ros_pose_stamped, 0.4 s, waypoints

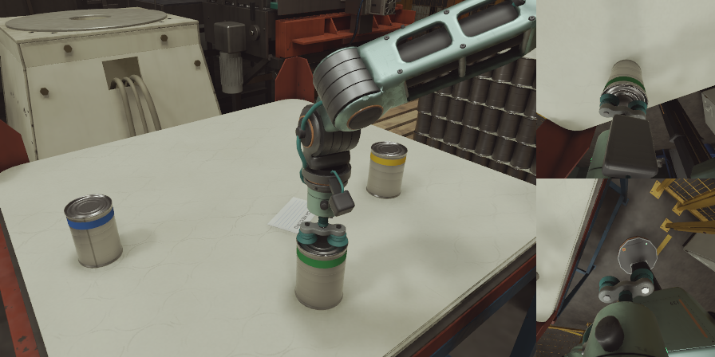R 381 76 320, 0 0 -100, 0 -100 0, 40. L 355 593 133, 0 0 -100, 0 -100 0, 40. Camera -177 595 532, 87 14 -48, 15 -99 -1
right_pose: {position: {x: 0.3808, y: 0.0759, z: 0.3201}, orientation: {x: 1.000, y: 0.000, z: 0.000, w: 0.000}}
right_gripper: {position: 0.0400}
left_pose: {position: {x: 0.3552, y: 0.5931, z: 0.1327}, orientation: {x: 1.000, y: 0.000, z: -0.001, w: 0.001}}
left_gripper: {position: 0.0400}

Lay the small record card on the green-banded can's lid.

right_pose: {position: {x: 0.3808, y: 0.0757, z: 0.3202}, orientation: {x: 1.000, y: 0.000, z: 0.000, w: 0.000}}
left_pose: {position: {x: 0.3799, y: 0.5991, z: 0.1595}, orientation: {x: 0.997, y: 0.081, z: -0.001, w: 0.001}}
